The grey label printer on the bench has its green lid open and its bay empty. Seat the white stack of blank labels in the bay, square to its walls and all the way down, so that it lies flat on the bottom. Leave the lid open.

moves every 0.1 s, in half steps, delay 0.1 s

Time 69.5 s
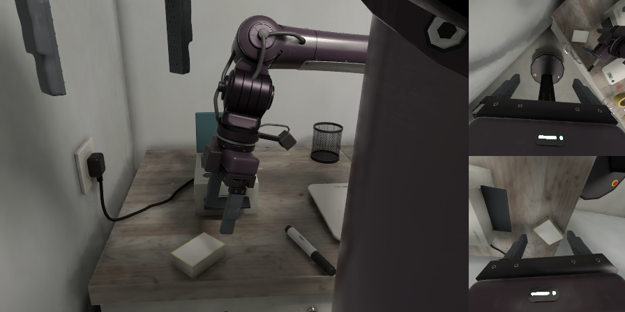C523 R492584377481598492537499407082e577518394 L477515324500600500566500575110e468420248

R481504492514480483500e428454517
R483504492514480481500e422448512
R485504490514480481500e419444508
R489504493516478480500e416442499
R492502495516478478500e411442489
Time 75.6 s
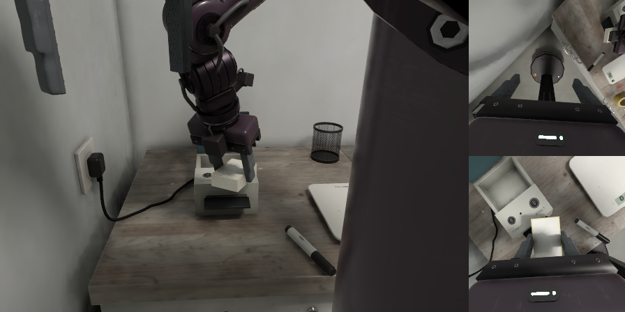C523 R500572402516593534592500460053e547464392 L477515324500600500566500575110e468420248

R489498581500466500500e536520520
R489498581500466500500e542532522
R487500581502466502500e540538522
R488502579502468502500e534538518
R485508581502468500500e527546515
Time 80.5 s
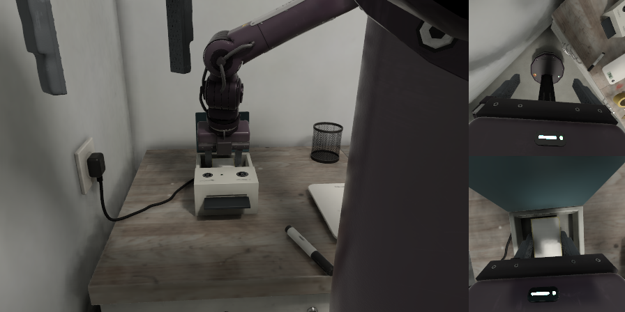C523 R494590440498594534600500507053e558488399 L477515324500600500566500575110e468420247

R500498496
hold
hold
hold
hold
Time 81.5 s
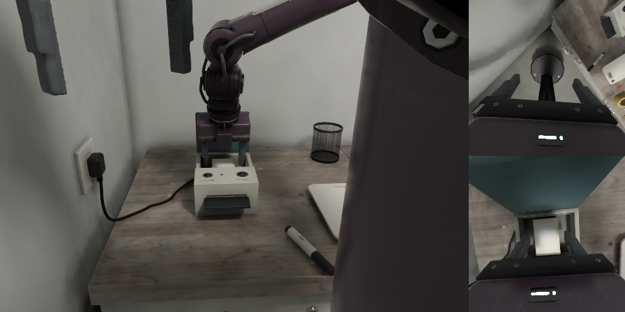C523 R494582439498594534600500507070e562483399 L477515324500600500566500575110e468420247

R504412464
R502426460
R502446466
R501468476e496482498
hold
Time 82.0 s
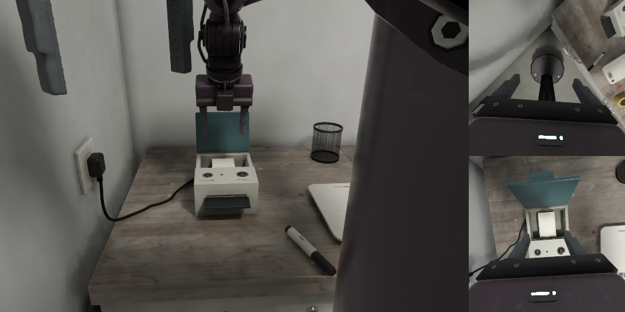C523 R495562431497594534600500507070e566475399 L477515324500600500566500575110e468419248

R500498496
hold
hold
hold
hold
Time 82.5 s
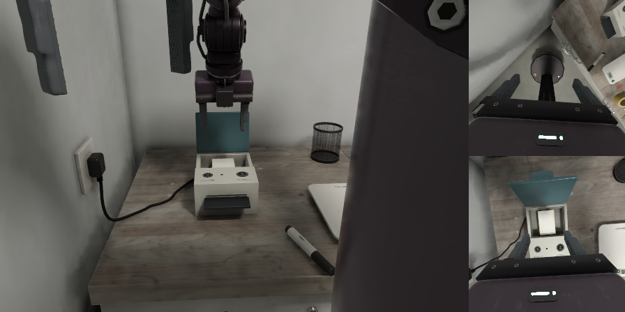C523 R495562431498594534600500507070e566474399 L477515324500600500566500575110e468419248

hold
hold
hold
hold
hold
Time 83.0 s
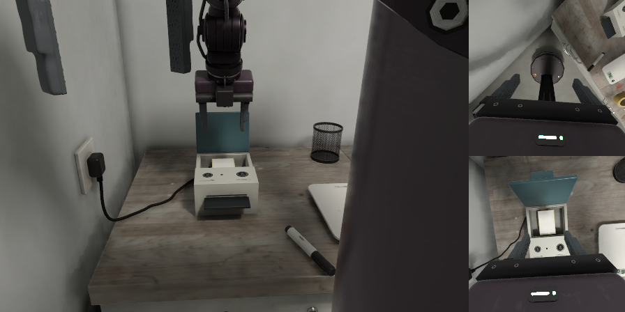C523 R495562431498594534600500507070e566474399 L477515324500600500566500575110e468419248

hold
hold
hold
hold
hold
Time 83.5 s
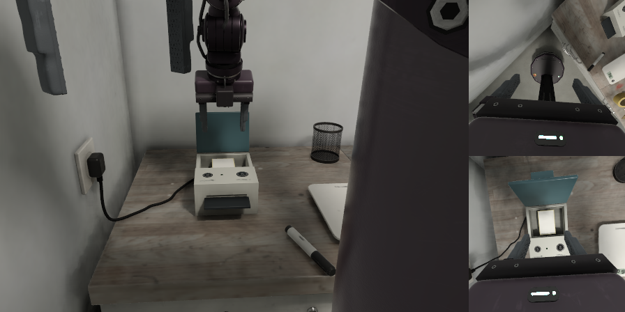C523 R495562431498594534600500507070e566474399 L477515324500600500566500575110e468419248

done
